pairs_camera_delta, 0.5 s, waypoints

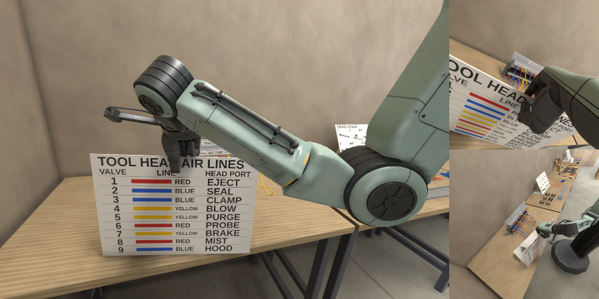R -118 47 520, -9 87 48, 7 -48 88, 0, tips 21 46 126, 25 63 131, 8 55 75, -13 52 67. Base. Camera 491, 6 -94 -32

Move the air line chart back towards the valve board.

position x=-9 y=+5 z=+63 rotation rx=-9.9 ry=-0.6 rz=-1.2 thumb thumb_x=+3 thumb_y=+10 thumb_z=-3 index index_x=+2 index_y=-11 index_z=-6 middle middle_x=+0 middle_y=-1 middle_z=+1 ring ring_x=+0 ring_y=+0 ring_z=+0 | base forward=+0 left=+0 turn_left=+0.0
